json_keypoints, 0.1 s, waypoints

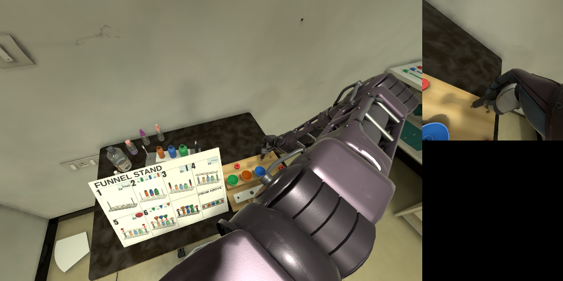R 257 -532 105, 0 0 -100, 78 -63 0, 10, tips 12 27 104, 20 49 105, 6 50 105, -8 34 50, -18 33 46. Base. Head -42 52. Camera 105 -55 744, 45 -41 -79, -68 -74 0
{"arm": {"points": [257.3, -532.3, 225.3, 245.7, -523.0, 105.3, 268.9, -541.7, 105.3], "thumb": [12.0, 27.2, 104.2], "index": [20.1, 49.3, 105.2], "middle": [5.9, 50.0, 105.1], "ring": [-8.3, 34.0, 50.3], "little": [-17.6, 32.8, 45.7]}, "base": [0.0, 0.0, 0.000], "head": [-0.741, 0.914]}

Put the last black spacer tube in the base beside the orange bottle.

{"arm": {"points": [297.6, -487.9, 285.3, 289.4, -482.7, 165.3, 306.2, -493.5, 165.3], "thumb": [14.9, 46.6, 96.2], "index": [18.0, 39.6, 101.4], "middle": [4.9, 39.3, 100.2], "ring": [-8.3, 34.0, 49.0], "little": [-17.4, 33.3, 44.0]}, "base": [0.6, 0.7, 0.000], "head": [-0.724, 0.912]}
